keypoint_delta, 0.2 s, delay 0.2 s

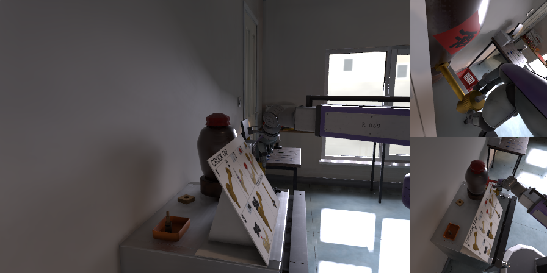R 223 309 1174, 0 100 0, -9 0 100, 34, tips 14 22 122, 24 71 123, 6 69 122, -8 29 69, -16 31 59. Base. Camera 1324, 0 16 99, 100 2 0

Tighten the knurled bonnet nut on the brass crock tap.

R497500500538499507468500492t501497500i500504500m500504500r500500500l501500500 B500500500
